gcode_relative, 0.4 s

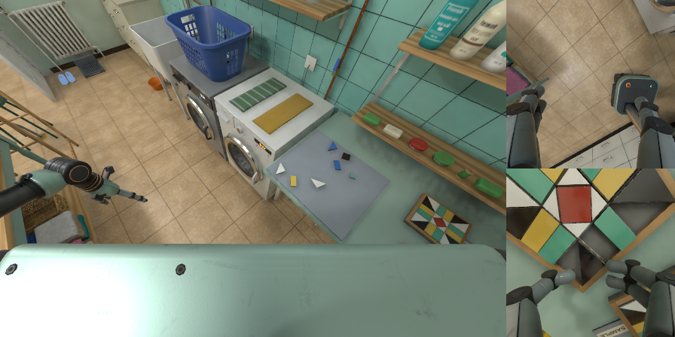R 93 -748 41, 0 0 -100, 98 20 0, 39, tips 0 -29 130, 12 27 131, -12 27 131. L 345 511 158, 0 0 -100, 0 -100 0, 126, tips 0 75 145, 12 -74 147, -12 -74 147. Base. Camera 118 0 801, 50 0 -87, 0 -100 0

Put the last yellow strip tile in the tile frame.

T1 G91 G1 X6.3 Y6.7 Z2.8 A0.0 B-0.5 C0.7 S38.7
T1 M100 (thumb) 0.0 1.0 -0.5
